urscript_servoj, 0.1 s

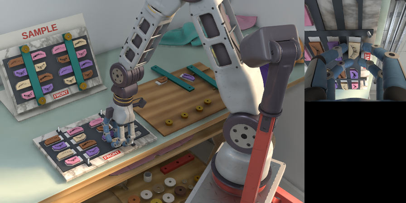R joints -2 23 135 18 18 -169, 691 36 36, 8 10 -99, -90 43 -3, 28, tips 18 -22 147, 18 22 146, -18 12 143, -18 -12 143. Torso joints 383. Base. Camera 94 1056 1051, 34 -73 -59, -89 -46 5
servoj([-0.0298, 0.3983, 2.3580, 0.3073, 0.3201, -2.9548])
rq_move(198)
set_thumb([0.018, -0.022, 0.147])
set_index([0.018, 0.022, 0.146])
set_middle([-0.018, 0.012, 0.143])
set_ring([-0.018, -0.012, 0.143])
set_torso([0.383])
set_base([0.000, 0.000, 0.0000])

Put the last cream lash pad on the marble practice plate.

servoj([-0.0541, 0.3835, 2.3911, 0.2218, 0.2469, -2.8486])
rq_move(199)
set_index([0.018, 0.021, 0.146])
set_middle([-0.018, 0.013, 0.143])
set_ring([-0.018, -0.014, 0.143])
set_base([0.000, 0.000, 0.0001])
